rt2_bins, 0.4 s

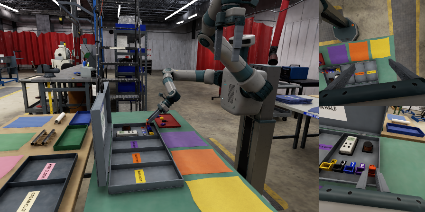R 651 -125 62, 71 0 -70, 0 -100 0, 24. L 460 562 528, 0 0 -100, 0 100 0, 128. Base. Camera 862 1320 537, -19 -95 -24, -98 19 2

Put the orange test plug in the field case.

0 127 127 127 128 128 128 216 128 128 128 128 128 128 0 128 128 128
